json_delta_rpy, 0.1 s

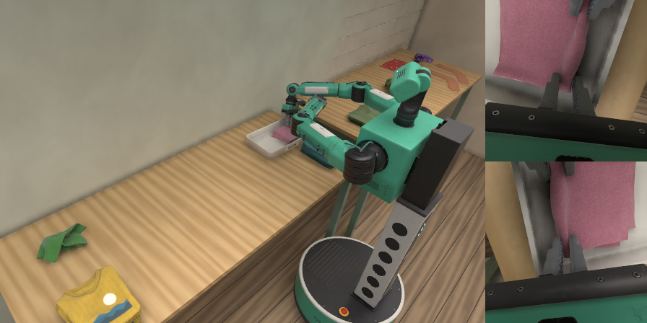R 719 -186 836, -21 28 -93, 0 96 29, 10. L 623 -181 835, 21 28 -94, 0 -96 -29, 19. Base. Camera -306 1298 1946, 53 -58 -62, -70 -71 6

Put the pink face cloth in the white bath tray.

{"right": {"position": {"x": 0.0, "y": -0.2, "z": 1.4}, "rotation": {"roll": -0.7, "pitch": -0.1, "yaw": 0.0}, "grip": 0.22}, "left": {"position": {"x": 0.7, "y": -0.3, "z": 1.4}, "rotation": {"roll": -0.7, "pitch": 0.4, "yaw": -0.1}, "grip": 0.22}}
